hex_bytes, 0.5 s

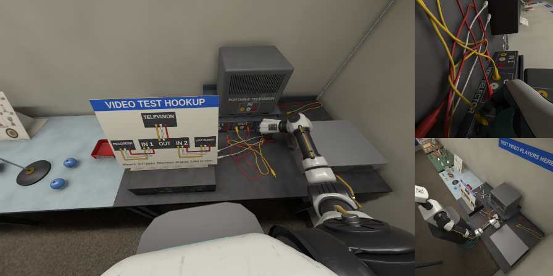R 308 614 528, -4 73 68, -100 0 -5, 1, tips 15 36 124, 17 58 126, 7 45 62, -10 43 56, -22 42 51. Base. Head -9 52. Camera 661, 0 80 60, 100 0 0

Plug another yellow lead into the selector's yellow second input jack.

800800800800800800EA77F77668127F488F8108007F981A800800800800800800800800800800800
